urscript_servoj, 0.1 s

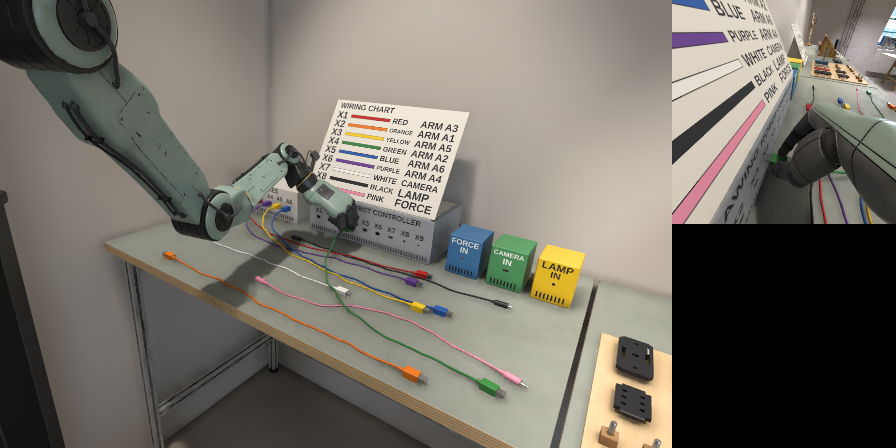R joints -55 33 71 -44 -89 112, 600 462 62, 40 29 -87, 60 -80 1, 2, tips 20 41 149, 21 71 150, 8 54 76, -14 51 68. Torso joints 662. Base. Camera 278 -614 493, 24 90 -36, 97 -24 4
servoj([-0.9558, 0.5699, 1.2446, -0.7761, -1.5532, 1.9588])
rq_move(250)
set_thumb([0.020, 0.041, 0.149])
set_index([0.021, 0.071, 0.150])
set_middle([0.008, 0.054, 0.076])
set_ring([-0.014, 0.051, 0.068])
set_torso([0.662])
set_base([0.000, 0.000, 0.0000])

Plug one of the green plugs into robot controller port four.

servoj([-0.9559, 0.5779, 1.2303, -0.7772, -1.5519, 1.9658])
rq_move(255)
set_thumb([0.025, 0.071, 0.136])
set_index([0.028, 0.041, 0.137])
set_middle([0.008, 0.053, 0.076])
set_base([0.000, 0.000, 0.0001])
